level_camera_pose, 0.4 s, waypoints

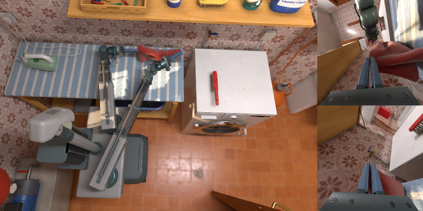R 187 1222 820, 85 -9 52, 27 92 -28, 6. L -128 1221 837, 100 -10 -3, 10 98 17, 5. Camera 1400, 2 95 33, 100 -2 0
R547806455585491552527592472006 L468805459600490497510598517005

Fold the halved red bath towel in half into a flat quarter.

R548811443589500545517593467005 L470811447600500496501598517000
